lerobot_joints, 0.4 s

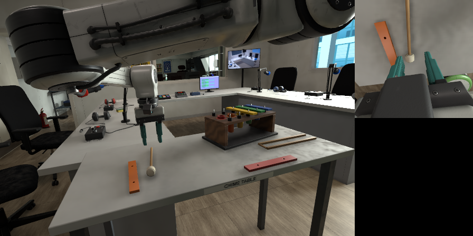R joints -64 82 99 107 -80 -84 -23, 740 69 113, 0 -1 -100, -34 -94 0, 44. Torso joints 437. Base. Camera 218 346 340, 77 -59 -25, -62 -78 -6
{"j1.pos": -64.4, "j2.pos": 81.8, "j3.pos": 99.0, "j4.pos": 106.6, "j5.pos": -79.7, "j6.pos": -83.5, "j7.pos": -23.4, "grip.pos": 47, "t1.pos": 437.4, "forward.pos": 0.0, "left.pos": 0.0, "turn_left.pos": 0.0}

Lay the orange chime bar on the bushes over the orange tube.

{"j1.pos": -70.8, "j2.pos": 79.5, "j3.pos": 103.0, "j4.pos": 98.8, "j5.pos": -77.5, "j6.pos": -78.7, "j7.pos": -9.0, "grip.pos": 47, "t1.pos": 437.6, "forward.pos": 0.1, "left.pos": 0.1, "turn_left.pos": 0.0}
